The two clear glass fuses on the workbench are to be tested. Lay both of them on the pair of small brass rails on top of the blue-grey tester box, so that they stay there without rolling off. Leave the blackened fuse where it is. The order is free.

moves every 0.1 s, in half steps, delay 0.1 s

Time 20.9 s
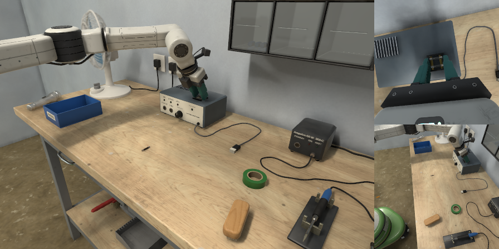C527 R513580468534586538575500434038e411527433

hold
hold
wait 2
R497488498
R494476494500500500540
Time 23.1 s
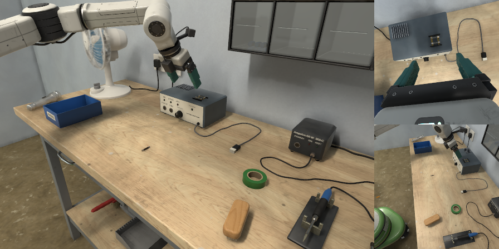C527 R499562453534586539575500434094e397513439

hold
hold
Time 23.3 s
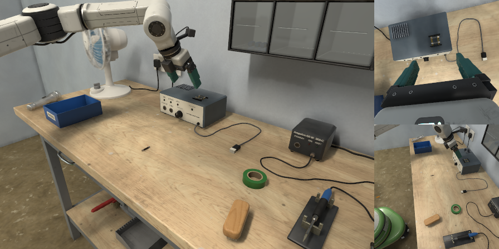C527 R499562453534586539575500434094e397513439

done
